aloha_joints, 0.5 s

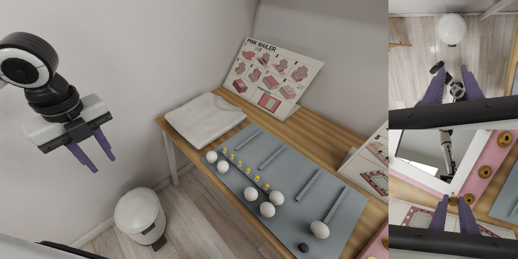R joints 46 82 -57 77 -93 79 -159, 390 -597 89, 0 0 -100, 45 89 0, 22. L joints 102 77 -93 133 97 -94 -64, 319 303 224, 0 0 -100, 86 -51 0, 36. Torso joints 377. Base. Camera 148 19 586, 67 16 -73, 23 -97 0
[1.772, 1.351, -1.625, 2.324, 1.700, -1.644, -1.123, 0.28, 0.809, 1.431, -0.998, 1.346, -1.623, 1.372, -2.782, 0.17, 0.377, 0.000, 0.000, 0.000]

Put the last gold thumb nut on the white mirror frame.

[1.772, 1.350, -1.625, 2.324, 1.700, -1.645, -1.123, 0.28, 0.797, 1.425, -1.004, 1.338, -1.626, 1.354, -2.809, 0.00, 0.377, 0.000, 0.000, 0.000]
